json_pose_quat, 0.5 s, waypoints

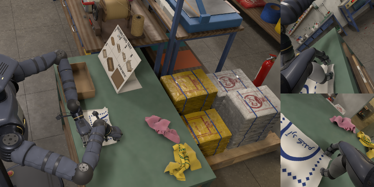R 569 -120 868, -9 6 -99, 99 13 -8, 46, tips 15 16 124, 23 77 125, 6 77 125, -10 40 66, -22 39 59. L 416 -96 862, 10 -29 -95, -16 94 -31, 29, tips 15 -25 124, 24 -69 126, 6 -69 125, -10 -40 66, -21 -39 59. Base. Camera 226 -1037 2270, 33 62 -72, 93 -36 11
{"right": {"position": [0.569, -0.120, 0.868], "rotation": [0.051, -0.659, -0.750, 0.008], "gripper": 0.046, "thumb": [0.015, 0.016, 0.124], "index": [0.023, 0.077, 0.125], "middle": [0.006, 0.077, 0.125], "ring": [-0.010, 0.040, 0.066], "little": [-0.022, 0.039, 0.059]}, "left": {"position": [0.416, -0.096, 0.862], "rotation": [0.039, -0.089, 0.984, -0.152], "gripper": 0.029, "thumb": [0.015, -0.025, 0.124], "index": [0.024, -0.069, 0.126], "middle": [0.006, -0.069, 0.125], "ring": [-0.010, -0.040, 0.066], "little": [-0.021, -0.039, 0.059]}, "base": [0.000, 0.000, 0.000]}

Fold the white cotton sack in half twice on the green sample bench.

{"right": {"position": [0.571, -0.120, 0.891], "rotation": [0.060, -0.658, -0.750, 0.004], "gripper": 0.020, "thumb": [0.015, 0.031, 0.123], "index": [0.023, 0.065, 0.125], "middle": [0.006, 0.065, 0.125], "ring": [-0.010, 0.040, 0.065], "little": [-0.021, 0.040, 0.058]}, "left": {"position": [0.416, -0.087, 0.868], "rotation": [0.039, -0.090, 0.984, -0.152], "gripper": 0.019, "thumb": [0.015, -0.030, 0.124], "index": [0.024, -0.063, 0.125], "middle": [0.006, -0.064, 0.125], "little": [-0.021, -0.039, 0.060]}}
